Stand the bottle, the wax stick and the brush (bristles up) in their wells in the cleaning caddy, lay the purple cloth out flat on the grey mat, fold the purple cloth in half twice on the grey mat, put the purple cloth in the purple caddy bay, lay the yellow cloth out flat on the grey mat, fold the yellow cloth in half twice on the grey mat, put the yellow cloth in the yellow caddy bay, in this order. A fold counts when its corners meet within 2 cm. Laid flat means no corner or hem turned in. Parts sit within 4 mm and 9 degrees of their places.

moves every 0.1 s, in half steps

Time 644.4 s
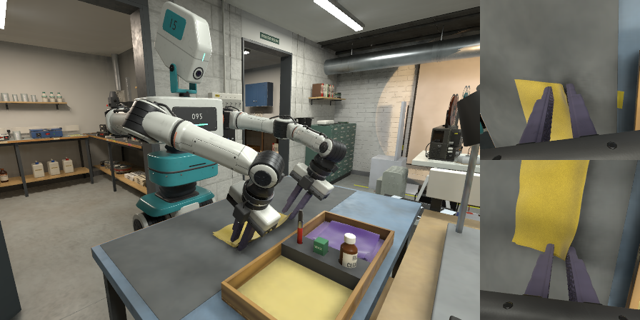C512 R499587394477587543563547438022e447505388 L542587438459587526563548439021e547516491

hold
hold
R501498498
R501496498 L500498500
L500496500
R500498500
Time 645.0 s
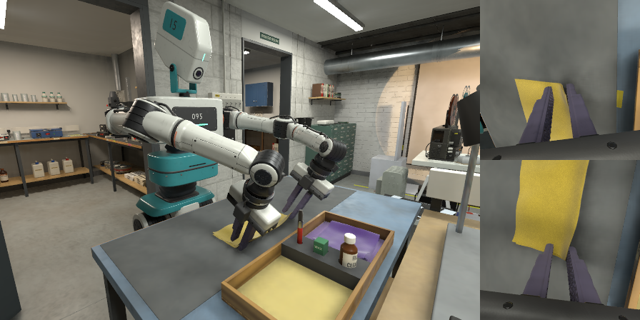C512 R499586394477587543563547438022e447504388 L542587438459587526563548439021e547516491

L500498500
hold
hold
R504500498498500499500 L503500497498500499500
R508500494497500497500 L506500492497500495500
R513498487492500494500 L513498487492500491500
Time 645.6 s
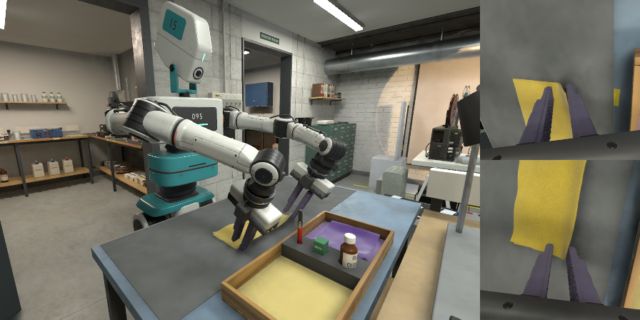C512 R500586393477588542564546438022e447504388 L543586437460588525564546439021e547515491

R518496481489500488500 L521496481487500487500
R522494479485500483500 L526494477484498485500e515480520
R523492478482498480500 L523492475483496483500
R515486481484492482500 L516488480485492483500
R509478489485486483500 L510480485489488486500
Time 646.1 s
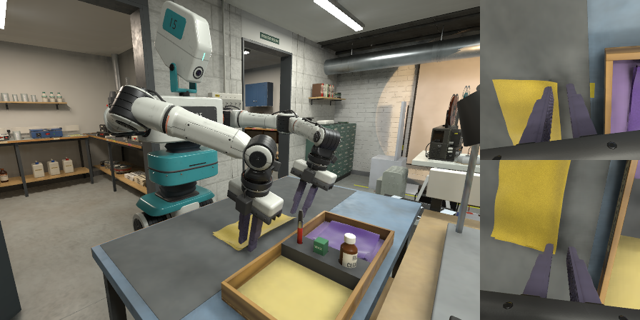C512 R505584388490595529571527435022e442497385 L549584431473596511572528436021e551511497

R501472496488482483500 L503472490490482490500
R497468500490480484500e469458490 L499468494492478491500
R495466503490478487500 L497466495493478489500
R495468503490476487500 L499466494495478491500
R495468503493478487500 L499468494494478492500e508470519
